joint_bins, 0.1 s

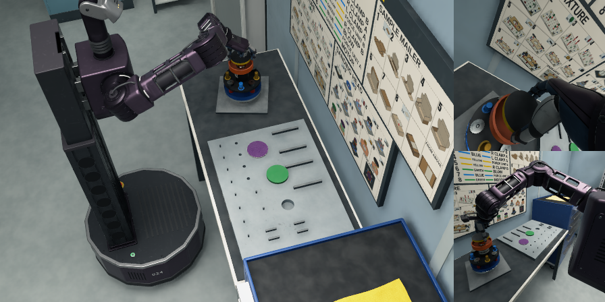R joints 114 3 -115 97 -107 74 -66, 515 76 211, 3 4 -100, 96 -26 2, 68, tips 12 -3 104, 20 79 105, 5 78 105, -8 36 47, -18 35 43. Torso joints 593. Base. Camera 131 -1399 1577, 12 61 -78, 96 -28 -7

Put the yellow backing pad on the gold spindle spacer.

131 122 123 123 137 130 138 169 128 128 128 128 128 128 128 127 128 128 128 128 128 128 128 128 128 128 128
